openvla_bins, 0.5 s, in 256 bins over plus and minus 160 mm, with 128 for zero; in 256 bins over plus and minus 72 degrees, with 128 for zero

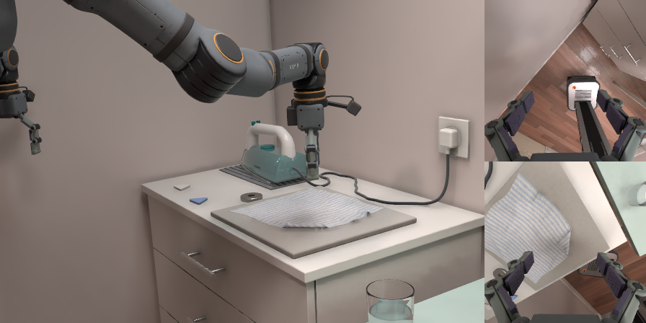R 146 22 1297, 8 97 24, -13 25 -96, 106. L -547 -18 1522, 6 97 23, 97 0 -26, 106. Camera 1312, -7 -97 -23

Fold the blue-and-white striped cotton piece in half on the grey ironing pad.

124 127 131 128 129 129 255 128 128 128 128 128 128 255
